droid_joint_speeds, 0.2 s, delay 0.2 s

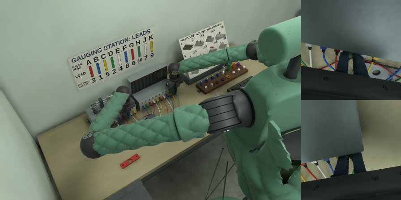R joints 71 9 -100 76 -106 73 -125, 778 155 48, 0 0 -100, 27 -96 0, 11. L joints 36 66 -58 99 -113 75 -134, 673 522 51, -1 0 -100, 27 -96 0, 11. Torso joints 930. Base. Camera -452 634 1332, 68 -17 -72, -29 -96 -5

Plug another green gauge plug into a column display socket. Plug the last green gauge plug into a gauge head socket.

[0.00, -0.04, 0.01, -0.11, 0.03, 0.00, -0.07, 1.00, 0.03, -0.04, 0.01, -0.07, 0.01, 0.02, -0.05, 1.00, -0.001, 0.000, 0.000, 0.00]
